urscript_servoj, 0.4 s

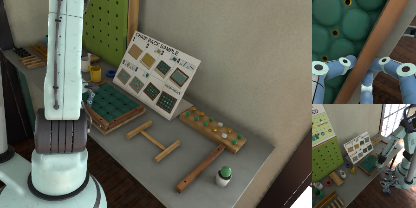R joints -48 10 136 -40 34 -82, 234 205 52, 16 -16 -98, -95 25 -19, 17, tips 0 -21 147, 12 10 144, -8 10 145. Torso joints 155. Base. Camera -320 -393 678, 73 35 -59, 50 -86 12
servoj([-0.8433, 0.1671, 2.3701, -0.6947, 0.5990, -1.4292])
rq_move(224)
set_thumb([0.000, -0.021, 0.147])
set_index([0.012, 0.010, 0.144])
set_middle([-0.008, 0.010, 0.145])
set_torso([0.155])
set_base([0.000, 0.000, 0.0000])

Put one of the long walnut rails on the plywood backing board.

servoj([-0.8480, 0.1796, 2.3689, -0.7259, 0.5937, -1.3938])
rq_move(250)
set_thumb([0.000, -0.013, 0.143])
set_index([0.012, 0.007, 0.143])
set_middle([-0.009, 0.001, 0.144])
set_base([0.000, 0.000, -0.0002])
